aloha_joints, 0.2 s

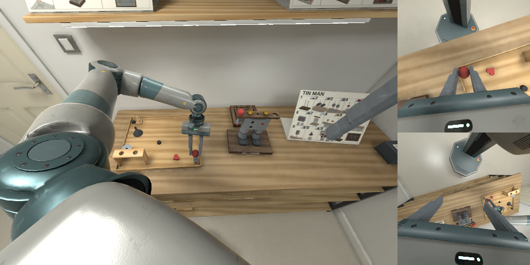R joints 104 36 -64 124 -59 100 -99, 410 -107 1360, -4 19 -98, -26 95 19, 128. L joints 70 57 -100 107 -88 72 -103, 441 307 904, -30 -17 -94, -49 87 0, 34. Torso joints 861. Base. Head 36 51. Camera 117 46 1581, 51 37 -78, 59 -81 0
[1.223, 1.001, -1.745, 1.873, -1.544, 1.252, -1.800, 0.27, 1.818, 0.627, -1.108, 2.160, -1.024, 1.739, -1.723, 1.00, 0.861, 0.000, 0.000, 0.000, 0.634, 0.888]

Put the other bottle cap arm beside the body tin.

[1.285, 0.998, -1.738, 1.887, -1.496, 1.295, -1.778, 0.19, 1.817, 0.628, -1.109, 2.162, -1.025, 1.738, -1.723, 1.00, 0.862, 0.000, 0.000, 0.000, 0.633, 0.888]
